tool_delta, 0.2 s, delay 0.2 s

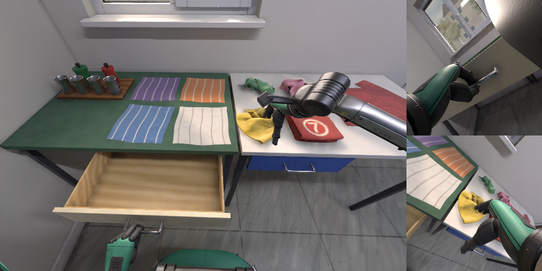R 217 367 357, 0 100 0, 4 0 100, 96, tips 15 -12 123, 21 106 124, 4 106 125, -13 107 122, -28 104 102. L -224 628 110, 2 71 71, -2 71 -71, 0, tips 16 -45 122, 24 -54 124, 8 -52 123, -10 -43 56, -22 -42 51. Base. Camera 1309, 0 75 66, 100 0 0

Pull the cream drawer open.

R499499500500500500500 L503516485500500500500t503472484i496513494m497510494r500500500l500500500 B500500500
